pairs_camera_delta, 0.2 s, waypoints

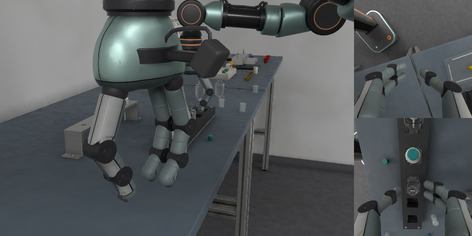R 32 -31 982, -1 96 28, -97 -8 25, 44, tips 0 -31 145, 12 30 146, -12 30 146. L -32 54 354, 0 96 28, -64 21 -74, 26, tips 0 22 146, 12 -21 146, -12 -21 147. Base. Camera 1164, 0 -96 -28

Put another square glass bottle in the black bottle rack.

R: position x=+4 y=-28 z=+18 rotation rx=+0.0 ry=-2.4 rz=-0.8 grip=-1 thumb thumb_x=+0 thumb_y=+0 thumb_z=+0 index index_x=+0 index_y=+0 index_z=+0 middle middle_x=+0 middle_y=+0 middle_z=+0 | L: position x=+0 y=+0 z=+0 grip=+1 thumb thumb_x=+0 thumb_y=+1 thumb_z=+0 index index_x=+0 index_y=+0 index_z=+0 middle middle_x=+0 middle_y=-1 middle_z=+0 | base forward=+0 left=+0 turn_left=+0.0
